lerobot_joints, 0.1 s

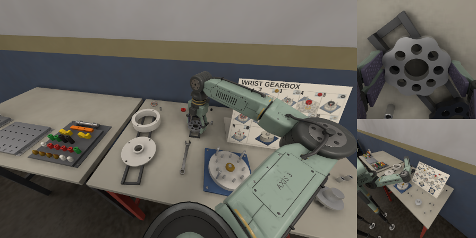R joints 52 103 -84 106 104 -92 -93, 705 23 28, 0 0 -100, 53 85 0, 84. Torso joints 610. Base. Head 12 42. Camera 238 17 487, 73 15 -67, 21 -98 0
{"j1.pos": 51.5, "j2.pos": 103.4, "j3.pos": -84.4, "j4.pos": 105.9, "j5.pos": 104.2, "j6.pos": -91.7, "j7.pos": -92.7, "grip.pos": 70, "t1.pos": 610.4, "forward.pos": 0.0, "left.pos": 0.0, "turn_left.pos": 0.0, "pan.pos": 12.0, "tilt.pos": 42.1}

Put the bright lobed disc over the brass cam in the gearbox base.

{"j1.pos": 51.6, "j2.pos": 103.5, "j3.pos": -84.0, "j4.pos": 105.8, "j5.pos": 104.4, "j6.pos": -91.9, "j7.pos": -92.7, "grip.pos": 60, "t1.pos": 610.4, "forward.pos": 0.0, "left.pos": -0.2, "turn_left.pos": 0.0, "pan.pos": 12.1, "tilt.pos": 42.1}
